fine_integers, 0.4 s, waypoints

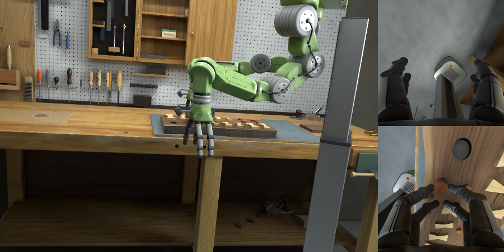R 554 -99 954, -1 0 -100, 68 -73 -1, 23, tips 19 -19 147, 18 20 146, -18 11 144, -18 -11 144. L 311 480 982, -1 0 -100, 65 -76 0, 126, tips 18 74 147, 18 -74 147, -18 -74 147, -18 74 147. Base. Camera -87 1599 1315, 35 -91 -22, -92 -38 8
55425,-9914,95418,-29239,-11453,168,2323,1862,-1940,14662,1842,1983,14632,-1842,1127,14409,-1842,-1117,14409,31058,48019,98247,-29431,-10954,77,12610,1842,7400,14658,1842,-7407,14654,-1842,-7408,14654,-1842,7407,14654,0,0,0

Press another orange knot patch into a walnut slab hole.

55394,-10056,94034,-29239,-11479,146,880,1862,-1354,14490,1842,1102,14375,-1842,1197,14372,-1842,-1187,14372,31038,47983,98232,-29440,-10959,67,12610,1842,7402,14656,1842,-7410,14652,-1842,-7410,14652,-1842,7410,14652,8,11,1
